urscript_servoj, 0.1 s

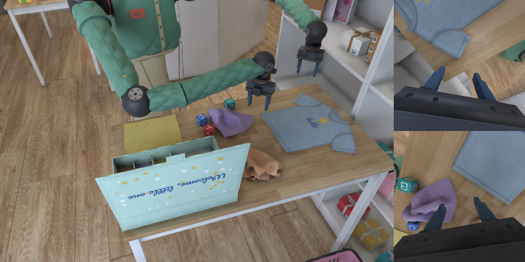R joints 68 -1 -82 89 -113 97 -38, 633 309 120, 0 -1 -100, 81 58 -1, 66. L joints -25 74 20 115 74 -91 -35, 536 642 131, 0 0 -100, -81 -59 1, 66. Torso joints 756. Base. Camera 1492 -335 962, -67 28 -68, 42 91 -4
servoj([1.1806, -0.0256, -1.4354, 1.5587, -1.9702, 1.7010, -0.6584]) # right
rq_move(102) # right
servoj([-0.4301, 1.2962, 0.3437, 2.0136, 1.2985, -1.5870, -0.6033]) # left
rq_move(103) # left
set_torso([0.756])
set_base([0.000, 0.000, 0.0000])

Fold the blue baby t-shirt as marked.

servoj([1.1609, -0.0629, -1.4261, 1.5314, -1.9967, 1.7094, -0.5072]) # right
rq_move(116) # right
servoj([-0.4103, 1.3279, 0.2840, 2.0028, 1.3007, -1.5358, -0.7401]) # left
rq_move(117) # left
set_base([0.000, 0.000, 0.0003])
